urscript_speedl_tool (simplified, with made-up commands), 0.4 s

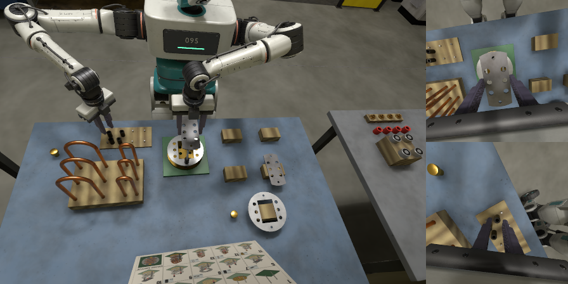R -320 802 539, 0 100 0, 49 0 87, 27. L 15 680 476, 0 100 0, 99 0 14, 64. Base. Camera 872, 12 84 53, 99 -15 0

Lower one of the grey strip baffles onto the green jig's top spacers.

right: speedl(in_tool([0.000, 0.000, 0.000, 0.00, 0.00, 0.00]), a=5)
right: rq_move(202)
left: speedl(in_tool([0.001, -0.019, 0.029, -0.01, -0.01, 0.00]), a=5)
left: rq_move(150)
set_base([0.000, 0.000, 0.000])
